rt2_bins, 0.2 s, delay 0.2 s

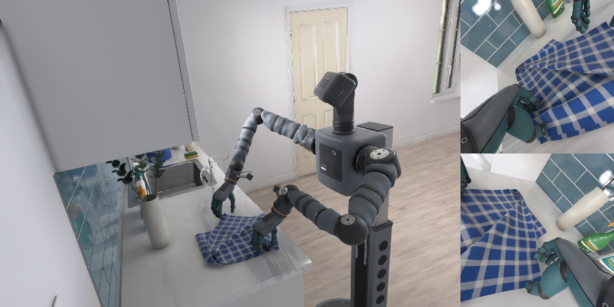R 480 -246 33, 0 0 -100, 94 34 1, 48, tips 15 16 124, 21 78 125, 4 78 125, -12 79 121, -28 81 109. L 419 13 18, 0 0 -100, -99 17 0, 32, tips 15 -22 125, 21 -69 125, 4 -70 125, -13 -69 121, -28 -71 109. Camera 752 790 673, -29 -90 -32, -93 34 -13

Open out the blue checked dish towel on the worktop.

0 128 128 128 128 128 128 128 128 128 128 128 128 128 128 128 128 128 128 128 128 128 128 126 128 128 128 128 128 255 128 130 129 128 128 128 128 128 128 128 129 128 128 129 128
